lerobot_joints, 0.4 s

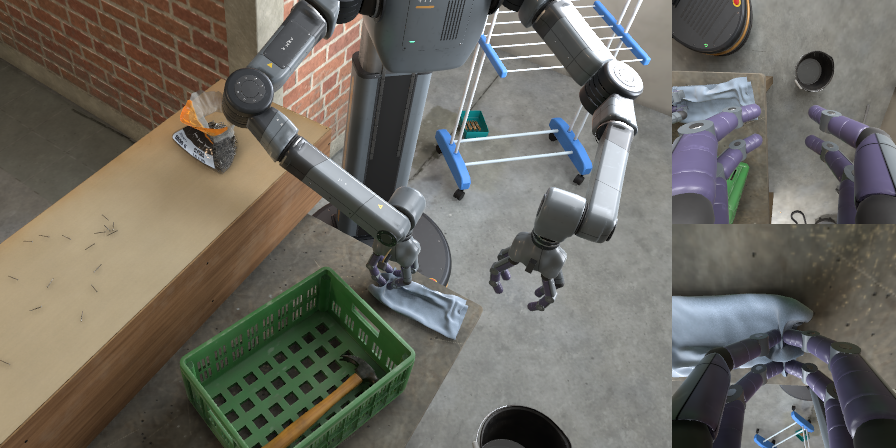R joints 66 50 -97 96 -109 67 2, 515 -162 28, 0 0 -100, -66 -75 0, 0, tips 22 -11 174, 22 8 173, -22 10 173, -22 -10 173. L joints 72 23 -74 61 -108 90 81, 713 62 200, 0 0 -100, 70 71 0, 59, tips 22 40 176, 22 -39 176, -22 -39 176, -22 39 176. Torso joints 761. Camera 1405 -593 1354, -62 19 -76, 22 97 7
{"right_j1.pos": 66.3, "right_j2.pos": 50.3, "right_j3.pos": -96.8, "right_j4.pos": 96.1, "right_j5.pos": -109.1, "right_j6.pos": 67.0, "right_j7.pos": 1.6, "right_grip.pos": 0, "right_thumb_x.pos": 22.1, "right_thumb_y.pos": -11.1, "right_thumb_z.pos": 174.3, "right_index_x.pos": 22.1, "right_index_y.pos": 8.1, "right_index_z.pos": 172.7, "right_middle_x.pos": -22.1, "right_middle_y.pos": 9.6, "right_middle_z.pos": 172.9, "right_ring_x.pos": -22.1, "right_ring_y.pos": -9.5, "right_ring_z.pos": 173.2, "left_j1.pos": 72.4, "left_j2.pos": 23.1, "left_j3.pos": -74.3, "left_j4.pos": 61.4, "left_j5.pos": -108.1, "left_j6.pos": 89.5, "left_j7.pos": 81.4, "left_grip.pos": 39, "left_thumb_x.pos": 22.1, "left_thumb_y.pos": 39.5, "left_thumb_z.pos": 175.8, "left_index_x.pos": 22.1, "left_index_y.pos": -39.1, "left_index_z.pos": 175.9, "left_middle_x.pos": -22.1, "left_middle_y.pos": -39.1, "left_middle_z.pos": 176.1, "left_ring_x.pos": -22.1, "left_ring_y.pos": 39.5, "left_ring_z.pos": 176.0, "t1.pos": 761.3}

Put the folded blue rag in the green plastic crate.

{"right_j1.pos": 70.0, "right_j2.pos": 50.7, "right_j3.pos": -94.4, "right_j4.pos": 98.5, "right_j5.pos": -105.9, "right_j6.pos": 73.2, "right_j7.pos": 0.8, "right_grip.pos": 0, "right_thumb_x.pos": 22.1, "right_thumb_y.pos": -0.8, "right_thumb_z.pos": 170.6, "right_index_x.pos": 22.1, "right_index_y.pos": -3.7, "right_index_z.pos": 167.9, "right_middle_x.pos": -22.1, "right_middle_y.pos": -3.4, "right_middle_z.pos": 167.9, "right_ring_x.pos": -22.1, "right_ring_y.pos": 3.5, "right_ring_z.pos": 168.2, "left_j1.pos": 72.4, "left_j2.pos": 23.0, "left_j3.pos": -74.3, "left_j4.pos": 61.3, "left_j5.pos": -108.1, "left_j6.pos": 89.5, "left_j7.pos": 81.4, "left_grip.pos": 40, "left_thumb_x.pos": 22.1, "left_thumb_y.pos": 39.6, "left_thumb_z.pos": 175.8, "left_index_x.pos": 22.1, "left_index_y.pos": -39.2, "left_index_z.pos": 175.6, "left_middle_x.pos": -22.1, "left_middle_y.pos": -39.4, "left_middle_z.pos": 176.1, "left_ring_x.pos": -22.1, "left_ring_y.pos": 39.3, "left_ring_z.pos": 176.0, "t1.pos": 761.5}
